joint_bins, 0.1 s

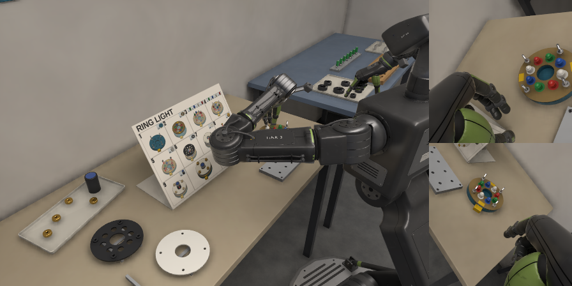R joints 89 85 -66 137 102 -68 10, 328 -230 1040, 0 2 -100, 71 71 1, 72, tips 15 -12 123, 15 105 124, 7 44 75, -10 40 66, -21 39 60. L joints 77 53 -66 131 61 -86 58, 426 150 992, 0 0 -100, -97 26 -1, 21, tips 15 -29 124, 24 -65 126, 7 -64 126, -10 -40 66, -21 -39 60. Torso joints 386. Base. Camera -384 871 1614, 72 -42 -55, -52 -85 -2

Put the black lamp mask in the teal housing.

128 127 128 128 128 128 129 190 128 128 128 128 128 128 128 128 128 128 128 128 128 128 128 128 129 128 128 128 128 128 56 128 128 128 128 128 128 128 128 128 128 128 128 128 128 128 128 128 130 128
